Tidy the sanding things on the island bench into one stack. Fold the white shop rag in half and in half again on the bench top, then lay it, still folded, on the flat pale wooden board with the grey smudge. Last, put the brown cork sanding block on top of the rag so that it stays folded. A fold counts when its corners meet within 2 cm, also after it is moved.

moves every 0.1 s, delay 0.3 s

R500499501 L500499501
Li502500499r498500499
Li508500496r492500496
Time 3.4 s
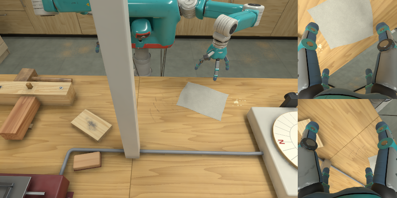C549 R463623432500600500600500498126t500427623i572500623m500572623r428500623e395581455 L576645429499600500400499502126t500573623i573500623m500427623r427500623e625606481

Li514500492r486500492
Li519500488r481500488
Li514500491r486500491
Li510500493r490500493
Li505500496r495500496
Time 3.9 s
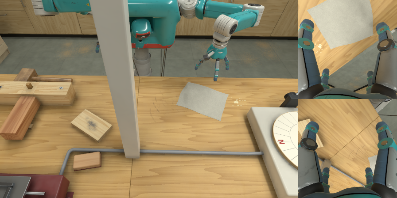C549 R463623432500600500600500498126t500427623i572500623m500572623r428500623e395581455 L576645429499600500400499502126t500573623i582500618m500427623r418500618e625606481

Li503500497r497500497
hold
Ri502500499r498500499
Ri509500496r491500496
Ri512500494r488500494
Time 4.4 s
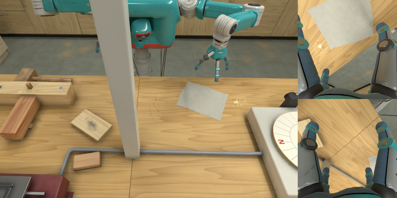C549 R463623432500600500600500498126t500427623i572500623m500572623r428500623e395581455 L576645429499600500400499502126t500573623i595500610m500427623r405500610e625606481

Ri520500487r480500487
hold
hold
Ri506500496r494500496
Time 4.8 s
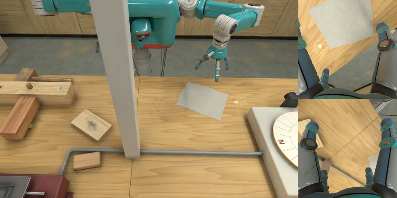C549 R463623432500600500600500498126t500427623i582500619m500572623r418500619e395581455 L576645429499600500400499502126t500573623i596500608m500427623r404500608e625606481

hold
Rt500501500m500499500 Lt500499500m500501500
R497504503500493500500t500509500m500491500 L497503501500494500500t500491500m500509500
R493512506500483500500t500512500m500488500 L493509502500484500500t500488500m500512500
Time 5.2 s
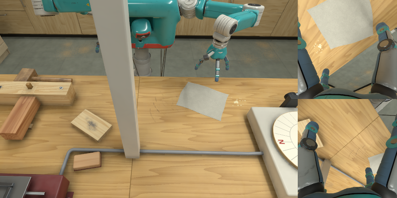C549 R463623432500600500600500498126t500427623i595500609m500572623r405500609e395581455 L576645429499600500400499502126t500573623i596500608m500427623r404500608e625606481

R487521509500477500500t500511500m500489500 L489517502500477500500t500489500m500511500
R483528511500475500500t500508499m500490499 L486522503499476500500t500492500m500511500
R481533513500475500500t500506500m500490500 L483527504500476500500t500494500m500511500
R479537514500475500500t500505500m500489500 L481530503500476500500t500495500m500511500
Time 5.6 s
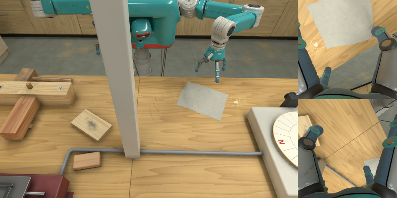C549 R461626433500600500599500514112t500437623i595500610m500562624r405500610e393583455 L574648429499600500401499487112t500563624i596500608m500437624r404500608e625607480

R477538514500475500500t500506500m500488500 L480532503500475500500t500495500m500504500
R477539515500475500500t500507500m500489500e477520509 L480531504499475500500t500494500m500504500
R479538515500475500500t500508500m500489500 L481530504499476500500t500495500m500500499
R480535514500474500500t500508500m500488500 L482529503500476500500i500500501m500513499r500500501
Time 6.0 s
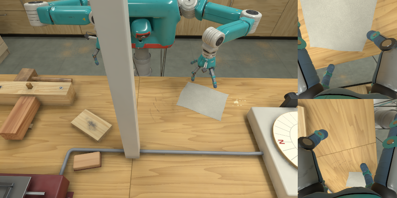C549 R453642439500600500587500550092t500445623i595500610m500550623r405500610e384592456 L567661430499600500412500453091t500554624i596500608m500450623r404500608e623613477

R482531512500474501500t500507500m500488500 L484526503500475500500t500500499m500502500
R484526510500475501500t500507500m500487500 L487521502500475499500t500498499
R488520509500480500500t500512500m500494500 L490515502499480500500
R492514507500487500500t500512500m500494500 L492511502499487500500t500498500
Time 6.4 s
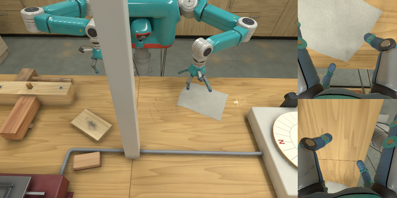C549 R444658444500600500562500578068t500455623i595500610m500537624r405500610e374601461 L559674432499600500434500425080t500549624i597500608m500456623r403500608e620621473

R495508504500493500500t500512500 L495506502500493500500
Rt500503499i501500499m500492498r499500499 L498502501
Rt500511496i499500501m500481492r501500501
Rt500504499i501500499m500496499r499500499
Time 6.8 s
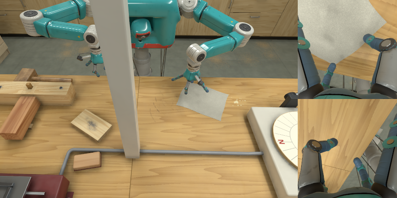C549 R439666447500600500540500592046t500468623i595500610m500527624r405500610e369607464 L555681432500600500456500410080t500547623i596500609m500454623r404500609e617627471

Rt500509498i499500500m500493497r501500500 Lr500500499
Rt500498502i502500498m500511504r498500498
Ri503500497r497500497 L500498501r499500499
R500498501i503500497m500509503r497500497 L500497501
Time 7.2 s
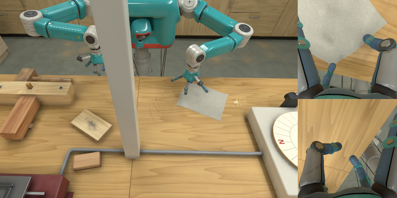C549 R439667447500600500539500592026t500477621i594500611m500516620r406500611e368607464 L554681432500600500457500410080t500547623i596500609m500453623r404500609e617627470

Ri503500497r497500497
hold
hold
L500507501
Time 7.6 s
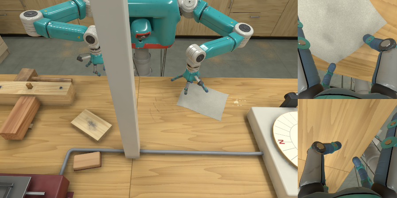C549 R439666447500600500539500592037t500475623i593500612m500525623r407500612e368607464 L554681432500600500457500410080t500547623i596500609m500453623r403500608e617627470

L500516502
L500522502
L500521502
L499516502
L499511502
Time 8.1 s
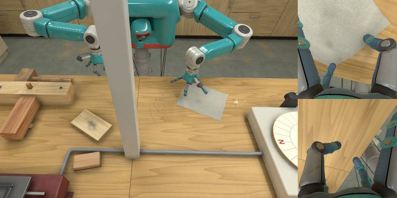C549 R439666447500600500539500592038t500475623i592500612m500526623r408500612e368607464 L554686433500600500457500410080t500547623i596500609m500453623r403500608e616629471

hold
L500500500
hold
hold
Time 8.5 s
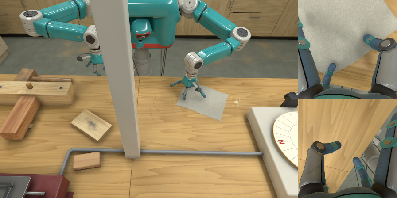C549 R439666447500600500539500592038t500475623i592500612m500526623r408500612e368607464 L554692433500600500457500410080t500547623i596500609m500453623r403500608e616633471

L500499501
L500500501
L500502501
L500503501
L500503501
L500503501
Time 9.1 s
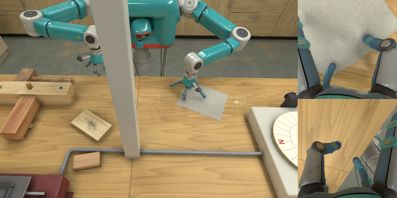C549 R439666447500600500539500592038t500475623i592500612m500526623r408500612e368607464 L554693433500600500457500410080t500547623i596500609m500453623r403500608e616633471

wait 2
L497502502
L491501503m500501501
L481501504t500500501
L472501506
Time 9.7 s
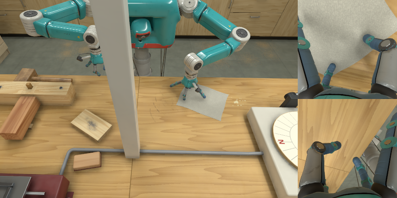C549 R439666448500600500539500592038t500475623i592500612m500526623r408500612e368607464 L554693433500600500457500410080t500547623i596500609m500453623r403500608e615633471

L466501507
L463501507
L461500507
L461500508
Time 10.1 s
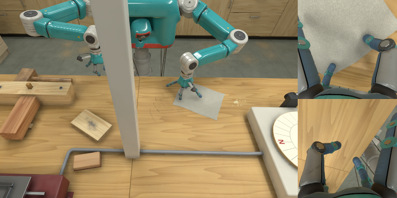C549 R439666448500600500539500592038t500475623i592500612m500526623r408500612e368607464 L549693434500600500457500410080t500547623i596500609m500453623r403500608e611635468

L461500508m500502500
L461500508
L461500507t500500499
L461500507
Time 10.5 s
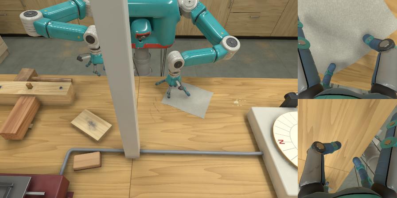C549 R439666447500600500539500592038t500475623i592500612m500526623r408500612e368607464 L532693437500600500456500410080t500547624i596500609m500453623r403500608e600640460

L461500508
L461500508
L463500507m500500501
L467500506
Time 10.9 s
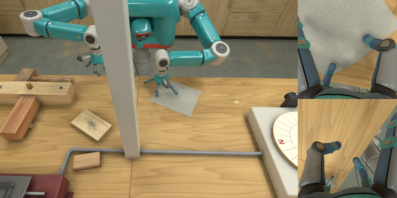C549 R439666447500600500539500592038t500475623i592500612m500526623r408500612e368607464 L515693440500600500456500410079t500547623i596500609m500454623r403500608e586643454

L474500505
L481500504
L488500503m500501500
hold
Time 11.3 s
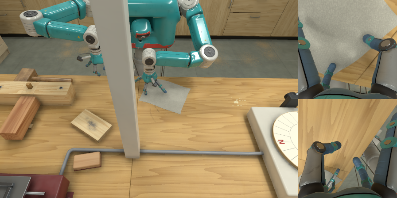C549 R439666447500600500539500592038t500475623i592500612m500526623r408500612e368607464 L500693443500600501456501410080t500547623i596500609m500453623r403500608e572645450

hold
hold
R509499500500499500500 L505491500499499500500t500491501m500508500
R519500500500497500500 L510481498499497500500t500488501m500512500
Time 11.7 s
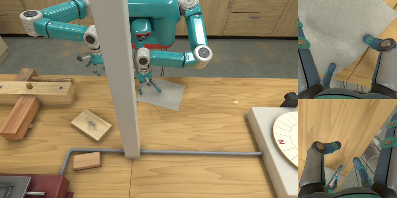C549 R439666447500600500539500592038t500475623i592500612m500526623r408500612e368607464 L495693444500600501456501410080t500547623i596500609m500453623r403500608e567645450

R529501499500497500500 L515471495499496501500t500488500m500512500e515477493
R535502498500497500500 L519466494500496501500t500488500m500512500e520471493
R539503499 L526465492500497500500t500494500m500511500e525472496
R542503499499498500500 L533468491500497500500t500494500m500506500e532469500
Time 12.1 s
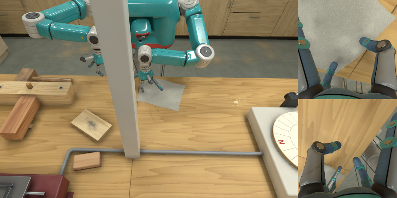C549 R443667447500600500537500593038t500475623i592500612m500526623r408500612e371608462 L497689443500600500458500409067t500539624i596500609m500459623r403500608e569643449

R544503499499497500500 L540476489500496500500t500498499m500502499e537472505
R544504498500497500500 L543484487500496500500t500488496i499500501m500515495r503500502
R544507498500497500500 L546495486500496500500t500498500i500500499m500502500r500500501
R542510499500497500500 L546502486500497500500t500494498i499500500m500509497r501500501
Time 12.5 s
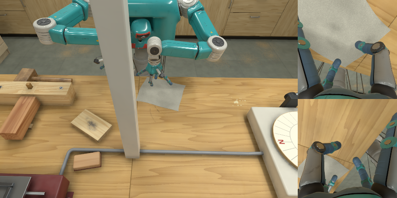C549 R461668446500600500534500594038t500475623i592500612m500526623r408500612e387610452 L510674439500600499463499407043t500528623i596500609m500472623r403500608e580631447

R538513499500497499500 L543508488500497500500t500504502i501500499m500495502r498500499
R534516499499497499500 L538512489500496499500i503500497
R528516499499497500500 L531515490500496499500i503500497m500495502
R522515500500498500500 L525515492500497500500i503500497
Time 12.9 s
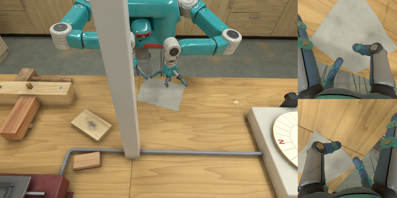C549 R480673445499600501529500596038t500475623i592500612m500526623r408500612e405613447 L529673432499600499469499405029t500522622i593500611m500479621r405500609e596626453

R515512500e515504500 L518512495500498500500
R510509501500499499500e510502500 L512509498
R505504501e505501500 L505504499
Re502501500
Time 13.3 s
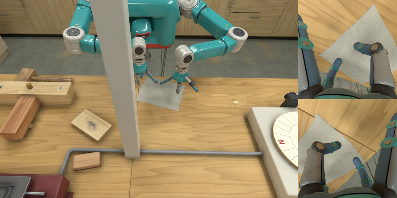C549 R491680444500600500526500597038t500475623i592500612m500526623r408500612e418618446 L542680428499600500473499404037t500526623i593500611m500475623r403500608e606627460

R500498500499500500500
hold
hold
L500499501
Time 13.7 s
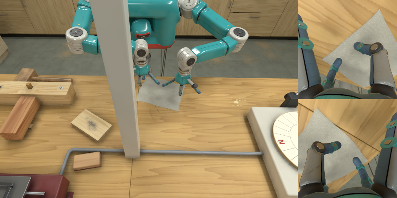C549 R493682444500600500525500597038t500475623i592500612m500526623r408500612e421619446 L544682427500600500474500403037t500526623i593500611m500475623r403500608e608628462

R500504501 L500503501500499500500
R501512501 L500511502
R501519501 L499518502
R501521501 L499520502
R501519502501500500500 L498517502
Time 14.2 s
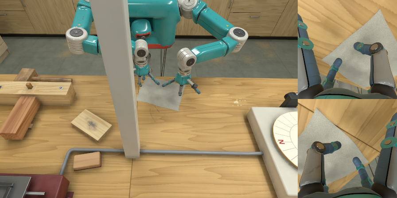C549 R493683444500600500525500597038t500475623i592500612m500526623r408500612e421619446 L544683427500600500475500403037t500526623i593500611m500475623r403500608e608628462

R501514501 L499513502500499500500
R500507501 L500507501
R500502501 L500502501
hold
